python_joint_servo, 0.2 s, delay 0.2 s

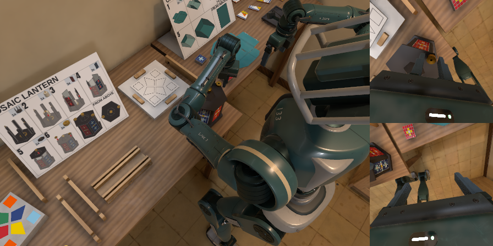R joints 101 74 -89 127 -80 98 -126, 343 -293 233, 0 0 -100, 0 -100 0, 110. L joints 67 -4 -66 83 62 -110 26, 422 -83 152, 1 0 -100, -77 -64 -1, 33. Torso joints 382. Base. Camera 18 544 1039, 34 -38 -86, -67 -74 6
right.servo_j([1.767, 1.292, -1.550, 2.224, -1.399, 1.703, -2.198])
right.gripper.move(0.110)
left.servo_j([1.172, -0.068, -1.154, 1.442, 1.080, -1.923, 0.458])
left.gripper.move(0.033)
torso.move(0.382)
base.move(0.000, 0.000, 0.000)

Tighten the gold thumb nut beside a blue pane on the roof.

left.servo_j([1.172, -0.065, -1.154, 1.444, 1.081, -1.923, 0.458])
left.gripper.move(0.027)
